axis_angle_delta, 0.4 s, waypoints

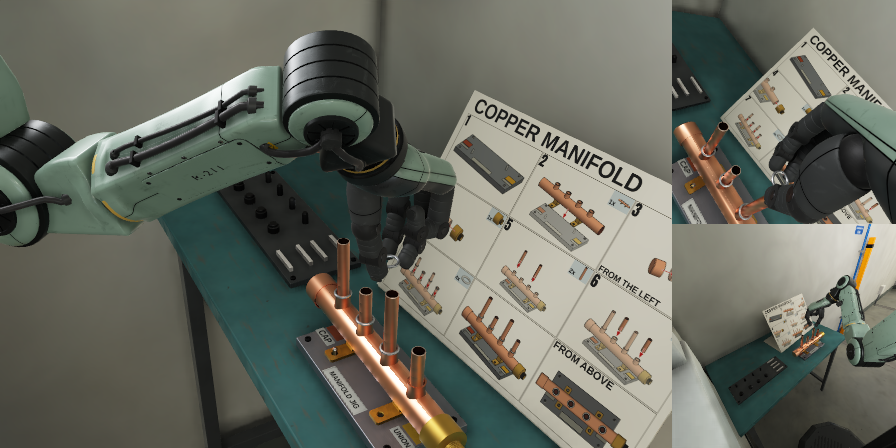R 347 -458 201, 0 0 -100, 100 -2 0, 15, tips 20 39 149, 31 73 150, 8 73 150, -13 50 74. Base. Camera -189 -780 641, 68 49 -54, 59 -81 0

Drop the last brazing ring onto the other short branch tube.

position: -3.1 -5.6 -4.1; rotation: -0.76 -0.05 -0.65 0.2; gripper: 0.1; thumb: 0.0 0.6 -0.2; index: 0.0 -0.1 0.0; middle: 0.0 -0.3 -0.1; ring: 0.0 0.0 0.0
base: 0.0 0.0 0.0
